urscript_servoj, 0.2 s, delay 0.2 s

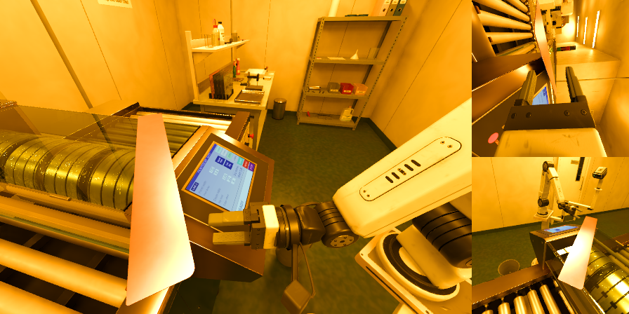R joints -61 2 145 0 -55 89, 326 382 1197, 50 87 -4, 1 4 100, 48. Camera 184 435 1461, 68 -41 -60, -52 -85 0
servoj([-1.0572, 0.0291, 2.5319, 0.0058, -0.9521, 1.5571])
rq_move(75)

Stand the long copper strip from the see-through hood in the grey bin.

servoj([-1.0678, 0.0603, 2.5379, 0.0178, -1.0246, 1.5588])
